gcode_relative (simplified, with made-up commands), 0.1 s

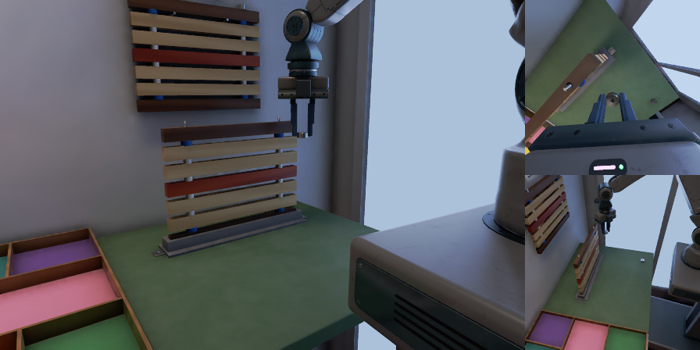R 575 8 242, 0 0 -100, -53 -85 0, 24. Base. Camera -103 461 315, 87 -45 -21, -46 -89 -1

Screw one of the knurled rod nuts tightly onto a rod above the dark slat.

G91 G1 X10.6 Y4.2 Z10.0 A0.0 B0.0 C4.1 S19.2
